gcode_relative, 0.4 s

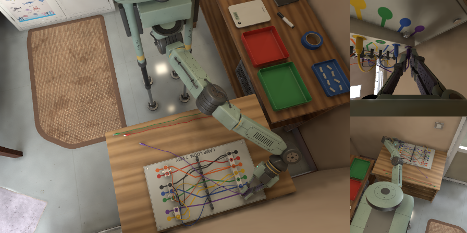R 944 148 67, 43 -69 -58, 85 52 1, 8. Base. Camera 851 -136 1038, -31 8 -95, 26 96 0

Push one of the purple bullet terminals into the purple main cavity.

G91 G1 X0.1 Y-0.5 Z-1.7 A0.0 B0.0 C0.0 S0.0
